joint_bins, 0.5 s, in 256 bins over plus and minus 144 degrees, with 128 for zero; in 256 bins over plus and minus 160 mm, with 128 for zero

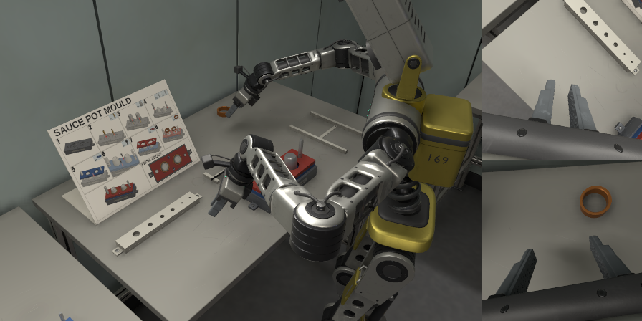R joints 74 52 -86 84 -125 56 51, 606 -322 83, 55 -7 -83, -14 -99 0, 74. L joints 117 75 -119 131 -113 73 72, 418 303 184, 47 10 -88, 21 -98 0, 20. Torso joints 469. Base. Camera 76 1055 944, 28 -75 -60, -94 -35 1

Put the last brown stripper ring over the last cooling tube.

127 119 128 101 134 120 118 178 128 128 128 128 128 128 128 46 128 128 128 128
